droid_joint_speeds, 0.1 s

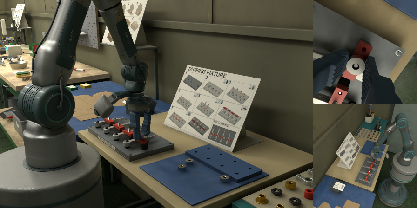R joints -9 20 136 -2 24 -84, 390 53 66, 0 -1 -100, -100 -8 0, 26. Torso joints 225. Base. Camera -344 -984 560, 60 75 -28, 78 -63 -3

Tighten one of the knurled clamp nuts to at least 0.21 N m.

[-0.05, 0.02, -0.04, 0.03, 0.02, 2.19, 1.00, 0.000, 0.000, 0.000, 0.00]
